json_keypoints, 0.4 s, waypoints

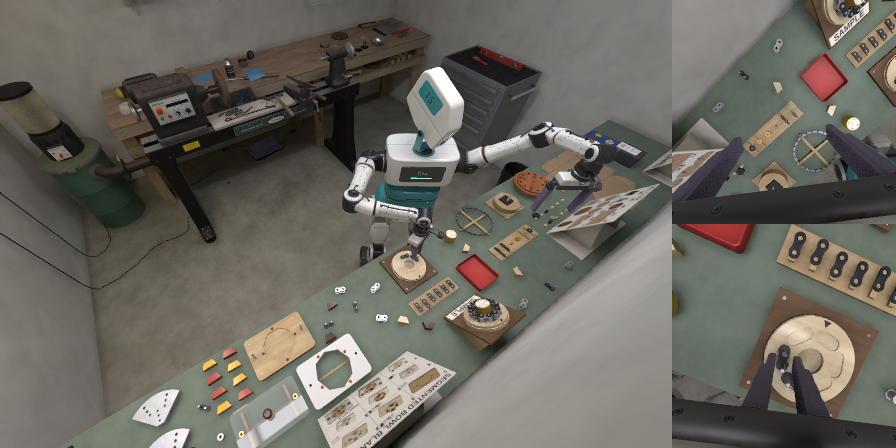R 436 -19 931, 6 7 -100, 76 -65 0, 26. L 410 446 1247, 0 0 -100, 0 -100 0, 128. Base. Camera 1167 -365 2095, -61 -3 -79, -3 100 -1
{"right": {"points": [429.0, -27.5, 1050.4, 419.1, -3.8, 931.0, 453.9, -33.4, 931.0]}, "left": {"points": [409.5, 445.8, 1367.0, 409.7, 371.8, 1247.0, 409.5, 519.8, 1247.0]}, "base": [0.0, 0.0, 0.000]}

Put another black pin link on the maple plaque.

{"right": {"points": [432.6, -55.8, 1099.1, 420.1, -31.7, 979.6, 458.1, -63.8, 979.5]}, "left": {"points": [409.5, 445.7, 1367.0, 409.7, 371.7, 1247.0, 409.5, 519.7, 1247.0]}, "base": [-0.2, 0.0, 0.000]}
